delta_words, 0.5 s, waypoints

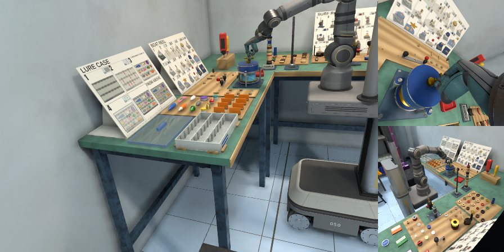R 281 287 1378, -4 100 5, -63 -7 78, 0, tips 18 37 68, 15 38 103, 5 36 63. Base. Camera 1223, -5 42 91, 99 11 0

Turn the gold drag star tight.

R left 14 down 1 away 35 tipaway 0t500500500i499503501m500500500 B500500500
